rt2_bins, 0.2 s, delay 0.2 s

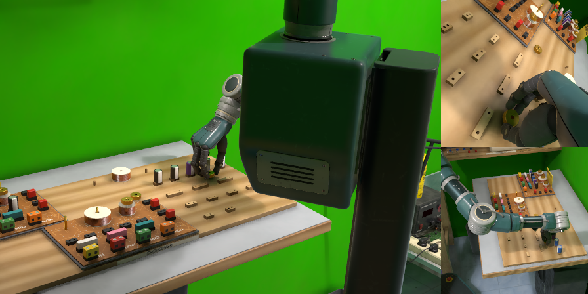R 388 -536 34, 0 0 -100, 48 88 0, 20, tips 16 29 124, 23 64 126, 6 64 125, -10 42 59, -21 41 53. Base. Camera -150 931 705, 31 -88 -36, -94 -35 4

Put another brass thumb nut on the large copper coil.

0 137 151 146 128 128 149 241 128 128 128 128 128 128 128 128 128 128 128 128 128 128 128 128 128 128
